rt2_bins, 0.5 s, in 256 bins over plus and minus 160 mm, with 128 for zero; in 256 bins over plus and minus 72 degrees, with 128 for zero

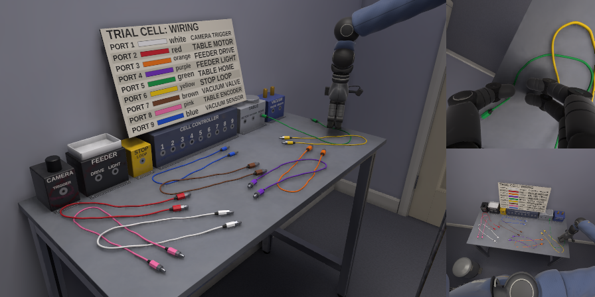R 389 -812 18, 0 -1 -100, -7 100 -1, 17, tips 0 -21 159, 15 19 160, -15 19 160. Camera 329 552 505, 33 -85 -41, -93 -36 0

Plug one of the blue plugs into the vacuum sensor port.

0 150 154 158 128 128 106 226 128 128 128 128 128 128 128 128 128
